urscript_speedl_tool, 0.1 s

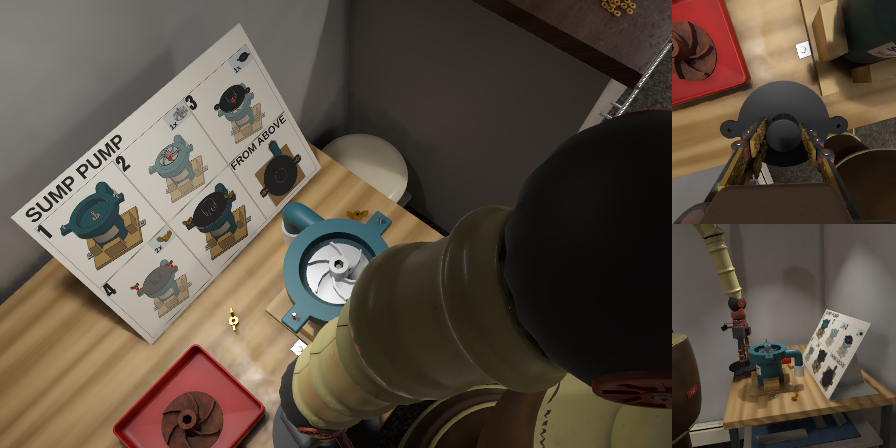R -18 882 109, 0 100 0, 81 0 59, 50. Camera 942, 0 90 44, 100 1 0

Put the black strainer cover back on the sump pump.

speedl(in_tool([0.003, -0.002, -0.053, 0.00, 0.00, 0.00]), a=5)
rq_move(185)
